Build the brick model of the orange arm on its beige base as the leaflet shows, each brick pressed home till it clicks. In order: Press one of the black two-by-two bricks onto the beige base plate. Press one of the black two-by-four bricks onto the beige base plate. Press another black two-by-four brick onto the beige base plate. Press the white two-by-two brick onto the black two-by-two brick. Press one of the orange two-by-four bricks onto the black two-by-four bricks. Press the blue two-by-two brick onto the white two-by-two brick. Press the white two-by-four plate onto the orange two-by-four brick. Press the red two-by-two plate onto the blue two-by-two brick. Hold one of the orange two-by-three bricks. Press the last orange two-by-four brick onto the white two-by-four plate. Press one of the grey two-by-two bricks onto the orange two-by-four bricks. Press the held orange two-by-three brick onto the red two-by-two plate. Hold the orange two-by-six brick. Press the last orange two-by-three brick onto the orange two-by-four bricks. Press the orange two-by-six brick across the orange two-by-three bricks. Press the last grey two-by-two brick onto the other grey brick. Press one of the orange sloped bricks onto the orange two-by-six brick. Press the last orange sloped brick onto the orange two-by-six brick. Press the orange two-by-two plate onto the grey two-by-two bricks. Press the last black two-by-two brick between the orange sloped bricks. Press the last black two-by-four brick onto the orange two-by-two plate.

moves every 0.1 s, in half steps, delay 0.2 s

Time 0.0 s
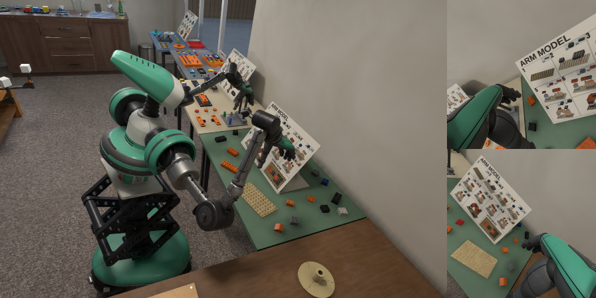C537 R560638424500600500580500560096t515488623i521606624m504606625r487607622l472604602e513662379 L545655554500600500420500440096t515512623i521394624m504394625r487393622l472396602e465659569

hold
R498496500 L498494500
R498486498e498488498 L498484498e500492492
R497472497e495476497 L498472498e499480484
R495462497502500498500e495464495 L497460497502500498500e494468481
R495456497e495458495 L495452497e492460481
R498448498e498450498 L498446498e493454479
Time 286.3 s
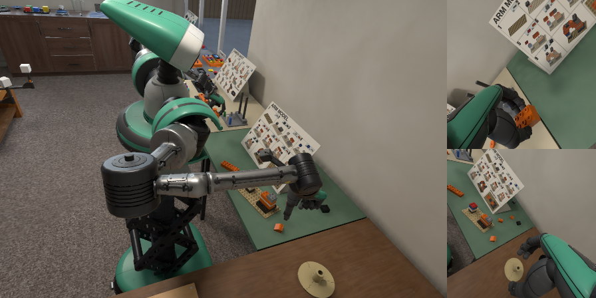C537 R564632364495600495568507573050t515514625i523579626m506579625r490540566l479539559e470586332 L512682573494599512402497479026t515475624i524434625m506434626r490457556l478458551e415598569

Re498496502 L525504484498494500500
L527500484498494498500
L529498482500494500500
L528504478500494500500
L533504474498494498500e531528510
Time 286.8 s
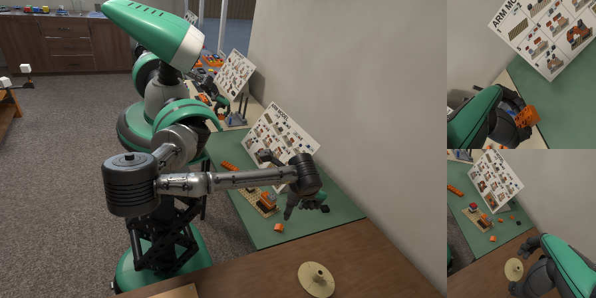C537 R564632364495600495568507573050t515514625i523579626m506579625r490540566l479539559e470585333 L520683568493599511404496473026t515475624i524434625m506434626r490457556l478458551e420606571

L538504465498494498500e541528512
L545506452498492498500e563510515
L548510439498492498500
L550510428498492498500e583508513
L539514422496494501500
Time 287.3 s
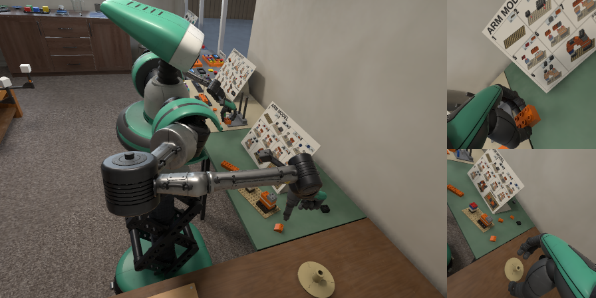C537 R564632364495600495568507573050t515514625i523579626m506579625r490540566l479539559e470584333 L530684557494600508406497467026t515475624i524434625m506434626r490457556l478458551e433611574

L527510425496496499500
L519506424
L511508426498500498500
L505506429496502499500
L501504436496504499500
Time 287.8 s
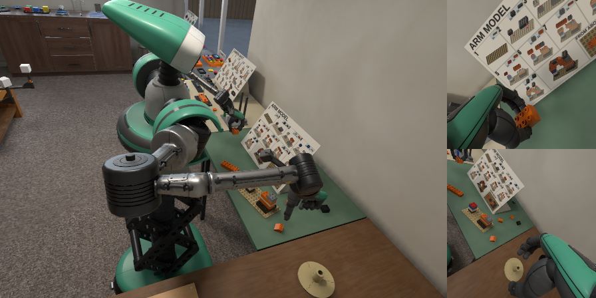C537 R564632364495600495568507573050t515514625i523579626m506579625r490540566l479539559e470585333 L538687536495600505407497464026t515475624i524434625m506434626r490457556l478458551e450616575

L498504443498504498500
L496502452498504500500
L496500464498504500500
L497500476
L497500488
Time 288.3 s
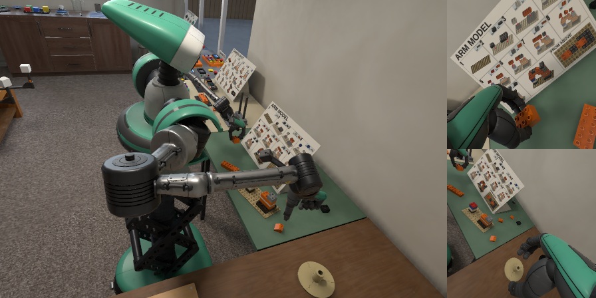C537 R564632364495600495568507573050t515514625i523579626m506579625r490540566l479539559e470585333 L537688522495600503406496467026t515475624i524434625m506434626r490457556l478458551e458619573

Lt505469489m500515494
hold
hold
Re500488498 L504498489e513494495
L507498476502498500500
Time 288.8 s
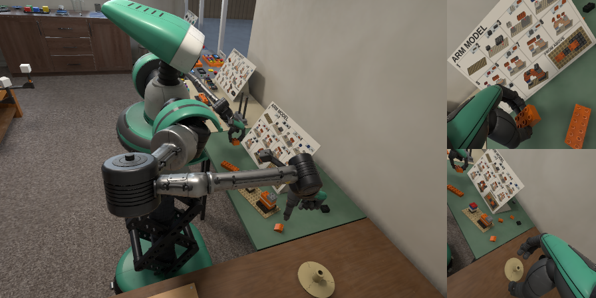C537 R564632364495600495568507573050t515514625i523579626m506579625r490540566l479539559e470585333 L537688520495600502405496468026t516475624i524434625m507435626r490457556l478458551e458620573

L512498463504496501500
L517502453505494503500
L522498442504492501500
L524500429504492501500
L524500423504492501500e587520449
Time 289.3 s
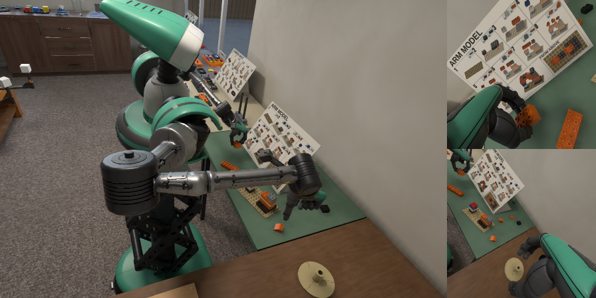C537 R564632364495600495567507573050t515514625i523579626m506579625r490540566l479539559e470584333 L541688510494600505407496464026t516475624i524434625m507435626r490457556l478458551e471623568

L524498423507492503500
L525496425507492503500
L527496427504492501500
L527500427504490501500
L529504426505490503500e560514420
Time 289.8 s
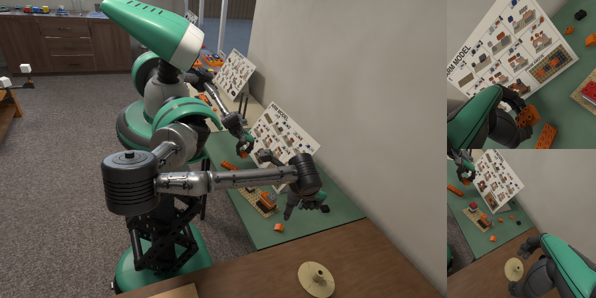C537 R564632364495600495568507573050t515514625i523579626m506579625r490540566l479539559e470584333 L547687490492599510410497456026t516475624i524434625m507435626r490457556l478458551e493629551

L527504425507492503500
L525502427506492501500
L524504431504492501500
L522508440502494502500e530504430
L518512451502496502500t502468488
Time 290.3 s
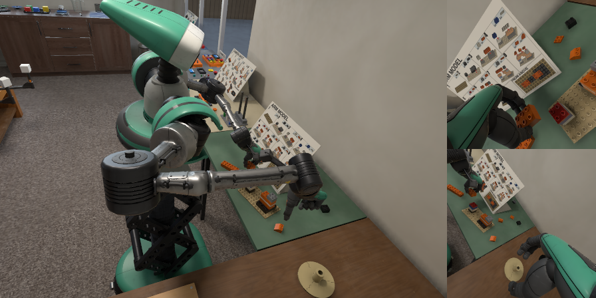C537 R564632364495600495568507573050t515514625i523579626m506579625r490540566l479539559e470584333 L554689470488598514414497448026t516475624i524434625m507435626r490457556l478458551e506633529

L515514464502496500500
L509516478
L505516487500498500500e496518480
L501514494
L500512500e491518496
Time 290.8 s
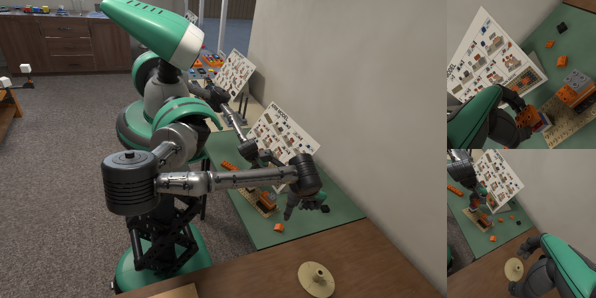C537 R564632364495600495568507573050t515514625i523579626m506579625r490540566l479539559e470584333 L558693461487598515416497446026t515475624i524434625m507435626r490457556l478458551e509635518

hold
hold
hold
hold
hold
hold
